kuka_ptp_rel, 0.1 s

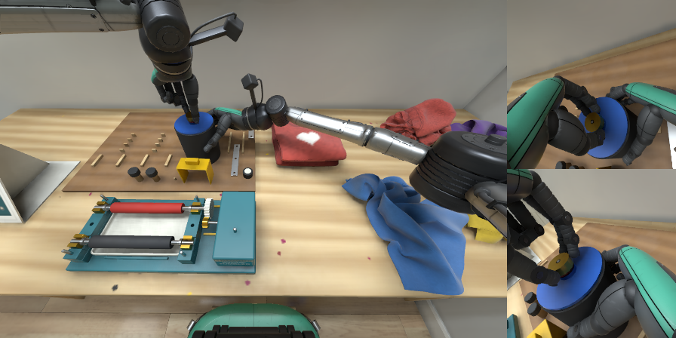R joints 92 23 -87 76 134 -30 12, 575 147 76, -45 77 -45, 87 50 0, 95, tips 15 -10 123, 21 100 126, 4 99 126, -12 97 122, -28 94 107. L joints 133 41 -106 108 74 -89 94, 570 148 149, 0 0 -100, -87 -50 0, 26, tips 16 -27 124, 24 -66 126, 6 -70 125, -10 -40 66, -21 -39 60. Torso joints 143. Base. Head 0 34. Camera 201 0 374, 65 0 -76, 0 -100 0

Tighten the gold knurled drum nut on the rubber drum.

R: GRIP(80.1)
L: PTP_REL {A1 -1.45, A2 3.47, A3 1.49, A4 0.55, A5 1.68, A6 6.14, A7 -12.59}
L: GRIP(22.7)
L: SET_thumb({thumb_x 1.1, thumb_y 1.7, thumb_z 0.3})
L: SET_index({index_x -0.9, index_y -2.2, index_z -0.4})
